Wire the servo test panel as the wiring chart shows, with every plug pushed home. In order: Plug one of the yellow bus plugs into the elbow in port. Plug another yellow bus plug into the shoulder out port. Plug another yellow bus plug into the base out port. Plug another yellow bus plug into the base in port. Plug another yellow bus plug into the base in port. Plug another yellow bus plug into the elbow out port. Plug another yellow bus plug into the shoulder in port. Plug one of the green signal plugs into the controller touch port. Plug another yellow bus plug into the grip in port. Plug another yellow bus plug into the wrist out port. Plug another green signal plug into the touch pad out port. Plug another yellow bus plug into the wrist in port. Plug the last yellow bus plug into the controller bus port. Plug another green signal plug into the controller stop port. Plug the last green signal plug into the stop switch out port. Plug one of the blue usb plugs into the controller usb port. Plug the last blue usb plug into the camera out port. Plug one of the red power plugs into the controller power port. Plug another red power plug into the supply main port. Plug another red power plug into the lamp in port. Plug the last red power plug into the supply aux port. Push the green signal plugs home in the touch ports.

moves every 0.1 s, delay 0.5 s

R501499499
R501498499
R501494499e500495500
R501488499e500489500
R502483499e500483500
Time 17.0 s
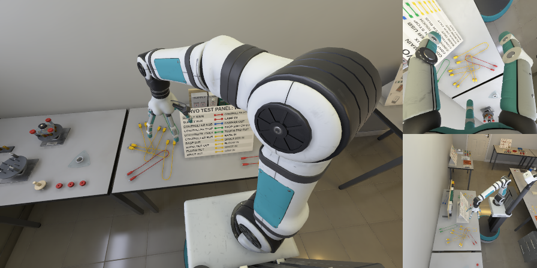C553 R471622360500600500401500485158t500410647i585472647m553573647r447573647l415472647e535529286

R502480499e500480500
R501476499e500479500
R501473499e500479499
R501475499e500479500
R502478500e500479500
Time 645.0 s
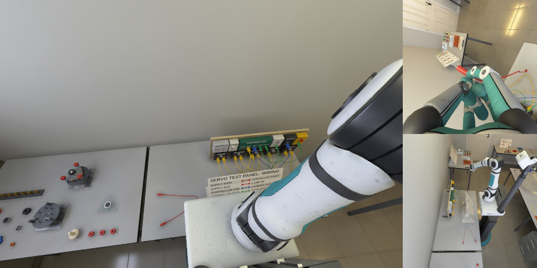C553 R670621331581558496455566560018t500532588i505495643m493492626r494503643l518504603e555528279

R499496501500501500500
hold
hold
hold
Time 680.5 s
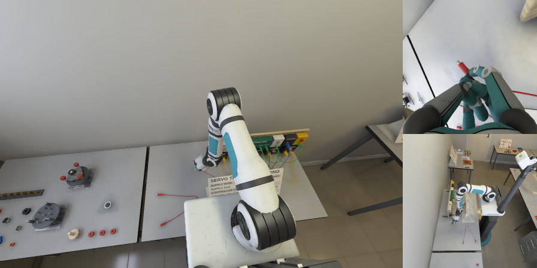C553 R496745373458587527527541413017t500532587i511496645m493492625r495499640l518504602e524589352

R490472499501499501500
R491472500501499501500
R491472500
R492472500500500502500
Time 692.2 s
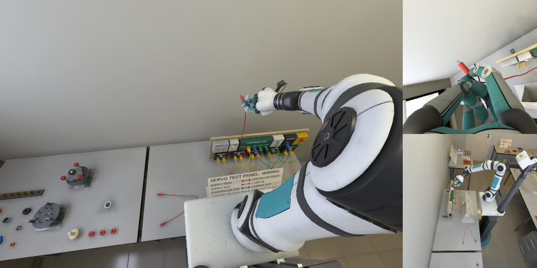C553 R549615382443558559490566425017t500532587i511497645m492492625r495499640l518504602e545527267

R461503497499497500500
R461504498499497500500
R462505499499498499500
R463507501498499499500
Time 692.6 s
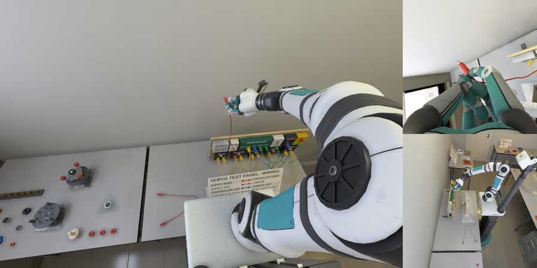C553 R531615379439558554497566425017t500533587i511497645m492492625r495499640l518504602e544528261

R464509502498499499500
R466509503498500498500
R469509503498501498500
R472509502498501499500
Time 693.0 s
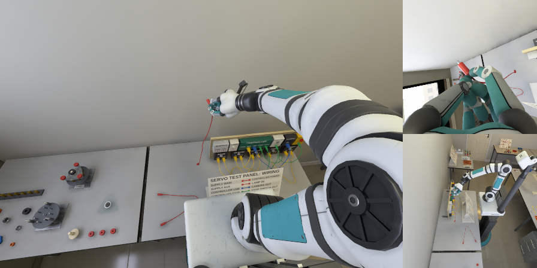C553 R513616378437559550501565424017t500532587i511497645m492492625r495499640l518504602e546528259

R474509503499501499500
R477509504499502498500
R481509504499502498500
R484508503499502499500
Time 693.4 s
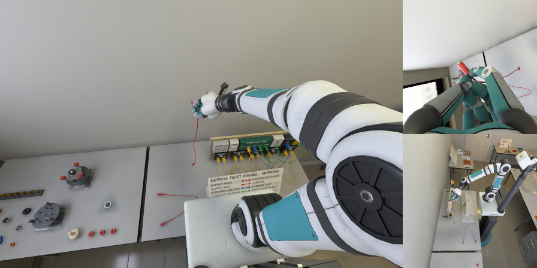C553 R497620379438562548504563422017t500532587i511497645m492492625r495499640l518504602e548527263

R486507503499502499500
R489506503
R492505503500501499500
R495504503500501499500
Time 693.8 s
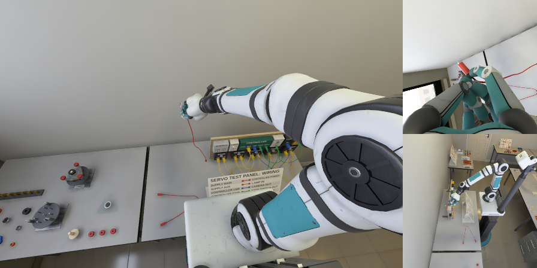C553 R485625380441565547504561421017t500532588i511497645m492492625r495499640l518504602e547527270

R497503501500501499500
R500501500
hold
hold
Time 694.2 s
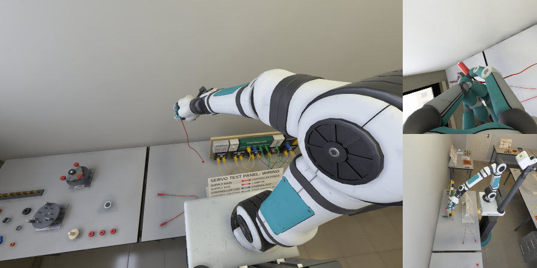C553 R478629382443567548503560420017t500532587i511497645m492492625r495499640l518504602e545527276

hold
hold
hold
hold
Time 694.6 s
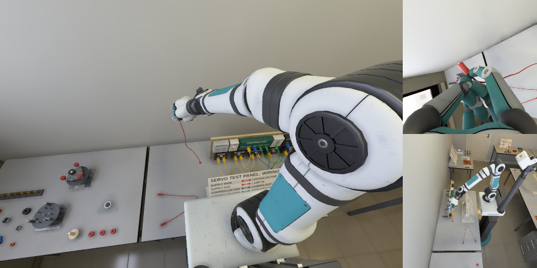C553 R476630383445568549503560420017t500532588i511497645m492492625r495499640l518504602e544527278

hold
R503499499
hold
hold
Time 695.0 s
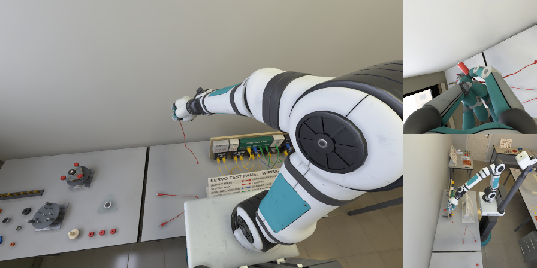C553 R476630383445568549503560420017t500532587i511497645m492492625r495499640l518504602e544527278

hold
hold
hold
hold
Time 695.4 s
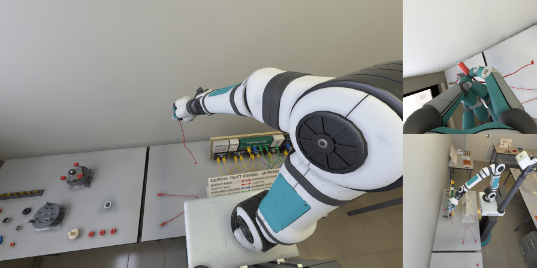C553 R476630383445568549503560420017t500533587i511497645m492492625r495499640l518504602e544527278

hold
hold
hold
hold
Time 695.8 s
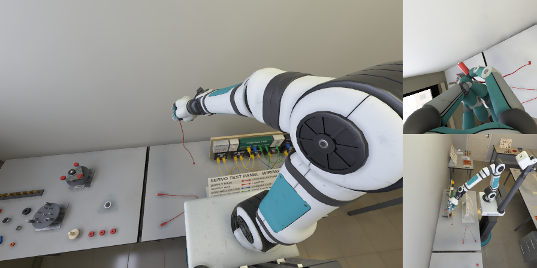C553 R476630383445568549503560420017t500532587i511497645m492492625r495499640l518504602e544527278

hold
hold
hold
hold
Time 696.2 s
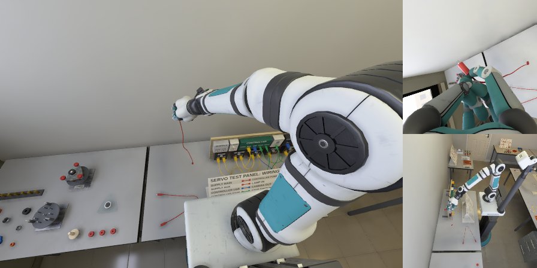C553 R476630383445568549503560420017t500533587i511497645m492492625r495499640l518504602e544527278

hold
hold
hold
hold
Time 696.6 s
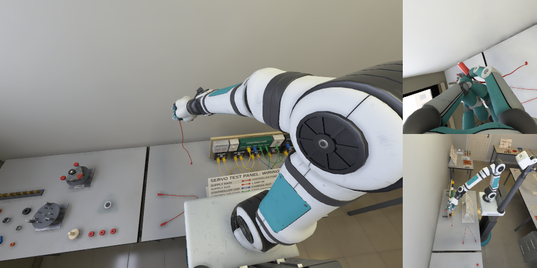C553 R476630383445568549503560420017t500532587i511497645m492492625r495499640l518504602e544527278

hold
hold
hold
hold
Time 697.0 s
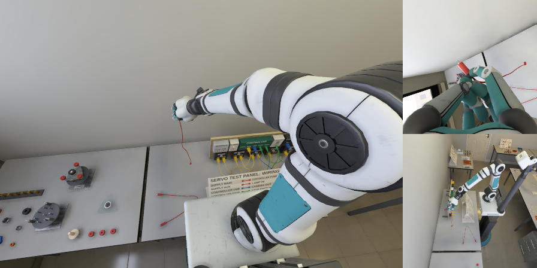C553 R476630383445568549503560420017t500533587i511497645m492492625r495499640l518504602e544527278

hold
hold
hold
hold
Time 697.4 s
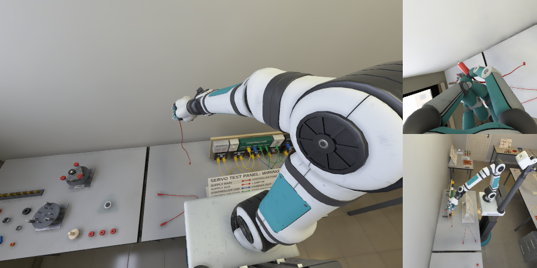C553 R476630383445568549503560420017t500532588i511497645m492492625r495499640l518504602e544527278

hold
hold
R502500500499500500500
R503509500498499499500
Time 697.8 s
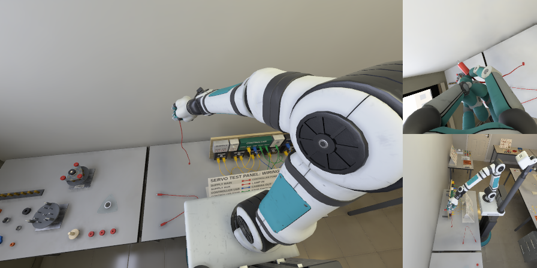C553 R476630383445568549503560420017t500532587i511497645m492492625r495499640l518504602e544527278

R506521500498498499500
R513532500498496498500
R521537499499495497500
R528537498500496497500
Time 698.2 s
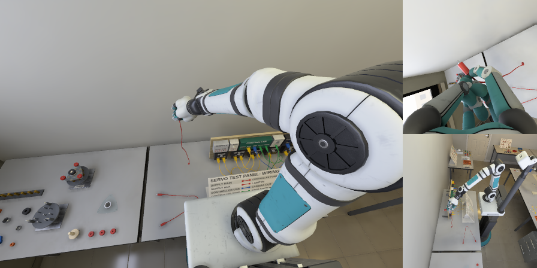C553 R476630383445568549503560420017t500532588i511497645m492492625r495499640l518504602e544527278

R534535496500497497500
R537533495500499496500
R538531496500501496500
R539531497500502496500
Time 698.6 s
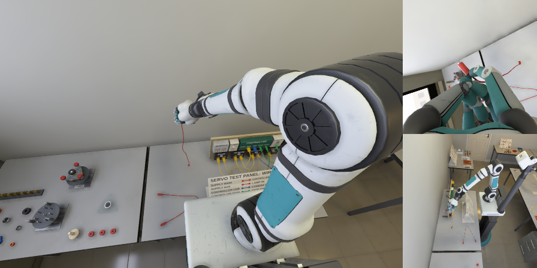C553 R479639383445571545507557418017t500532587i511497645m492492625r495499640l518504602e542528284

R540530497500503495500
R540529497499504495500
R540529497499504495500
R541529496499505495500
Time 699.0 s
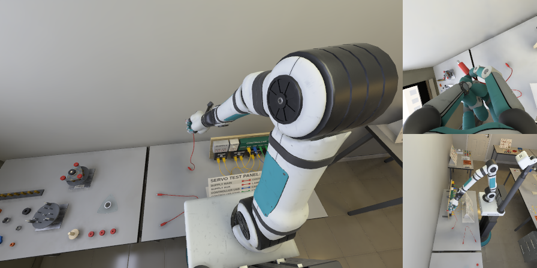C553 R492655382447574542513556418017t500533587i511497645m492492625r495499640l518504602e542530293

R541527496499506495500
R542526496499506495500
R542525495499507496500
R543524495499508496500
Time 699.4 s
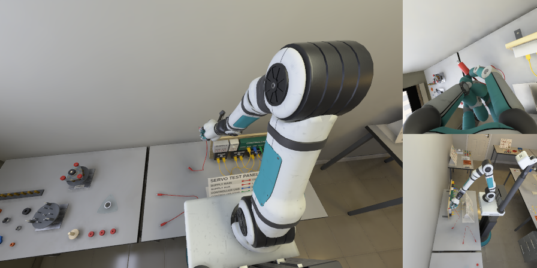C553 R509669381453577543514555417017t500532587i511497645m492492625r495499640l518504602e544533302

R543523494498509495500
R543522492498510496500
R543521490499511496500
R542523489499512496500
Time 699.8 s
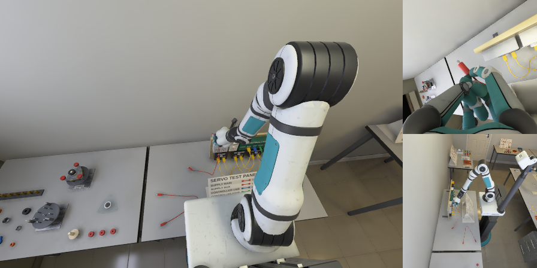C553 R527682380462581545511553416017t500533587i511497645m492492625r495499640l518504602e549537312

R540525489498512496500
R538528494499512496500
R534532500500512496500
R527535503500510496500
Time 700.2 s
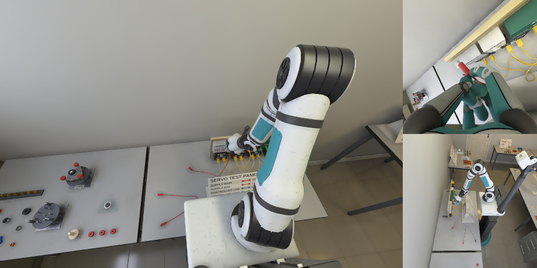C553 R546693377472584547502550413017t500532587i511497645m492492625r495499640l518504602e557542320

R519536504500508496500
R510531505501505497500
R504523505501502498500
R501511503
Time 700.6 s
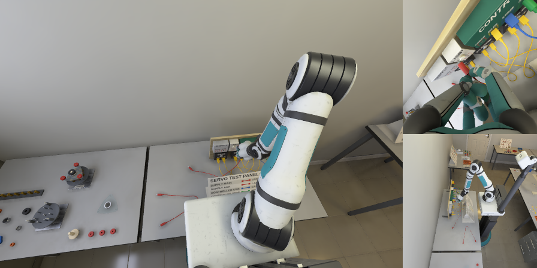C553 R564704374485586550490549413017t500533587i511497645m492492625r495499640l518504602e567550327

hold
R499499500
hold
hold
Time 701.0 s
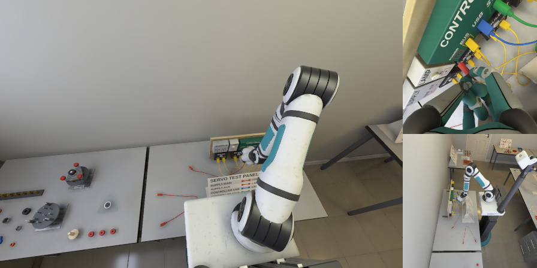C553 R573719376495586551482549415017t500532587i511497645m492492625r495499640l518504602e574564337

hold
hold
hold
hold
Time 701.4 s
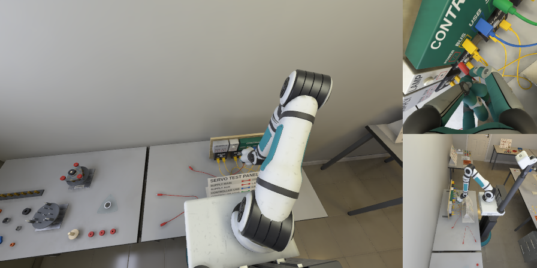C553 R573723377496586551482550415017t500532587i511497645m492492625r495499640l518504602e574567340

R499499499
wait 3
R500499501499500500500
R501499502498500500500
R501500503497499500500
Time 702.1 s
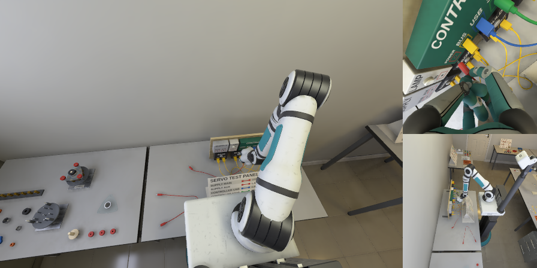C553 R573723377496586551482550415017t500532587i511497645m492492625r495499640l518504602e574567340

R501500503497499500500
R500500502498500500500
R500499502499500500500
R500499501
R500499501
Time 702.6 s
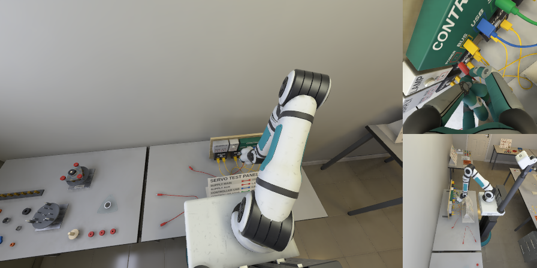C553 R573723378496586550482549415017t500533587i511497645m492492625r495499640l518504602e573567340

R500500502
R500500502
R500499502
R500498502
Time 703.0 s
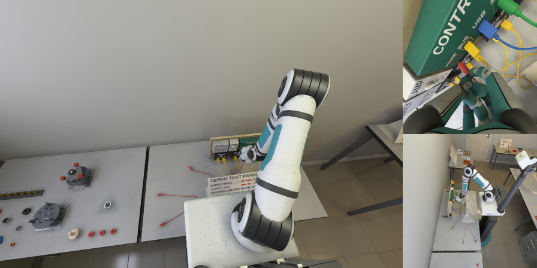C553 R573723379496588547483546413017t500532587i511497645m492492625r495499640l518504602e572566340

R500498501500500500500
hold
hold
hold
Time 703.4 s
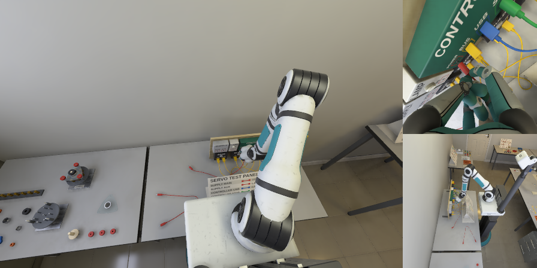C553 R573723380496588547483546413017t500533587i511497645m492492625r495499640l519504602e572567340

hold
R501499501
R502499502
R502499503
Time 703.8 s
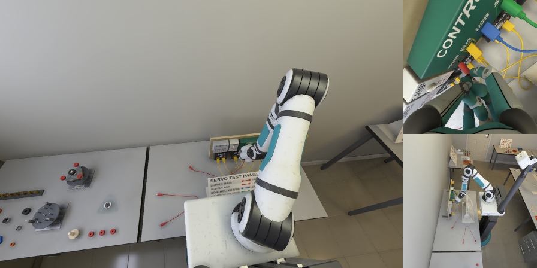C553 R573723381496588547483545413016t500532587i511497646m492492625r496500640l518504602e572566340

R501499503
R501499504
R501499504
hold
Rr515490486
hold
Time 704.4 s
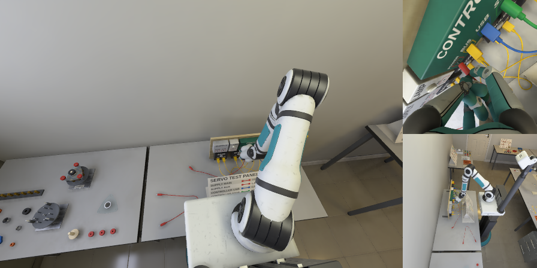C553 R573723381496588546483545412016t500533587i511498646m492492625r496500640l518504602e572566340

hold
hold
R500499504
R500499505
R501498506
